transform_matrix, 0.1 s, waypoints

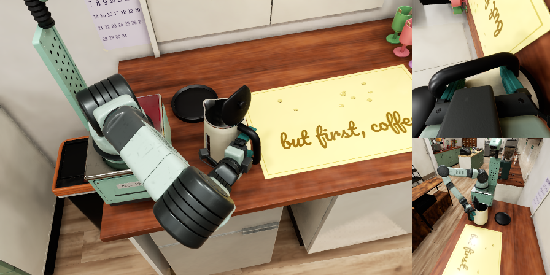R 341 -8 1008, 59 76 -26, -11 -25 -96, 81. Camera 210 -570 1819, 0 60 -80, 99 -13 -9
matrix: 0.799 -0.111 0.591 0.341 -0.599 -0.247 0.762 -0.008 0.061 -0.963 -0.263 1.008; gripper: 0.081

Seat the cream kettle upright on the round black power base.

matrix: 0.800 -0.117 0.589 0.340 -0.598 -0.237 0.766 -0.007 0.050 -0.965 -0.259 1.029; gripper: 0.088
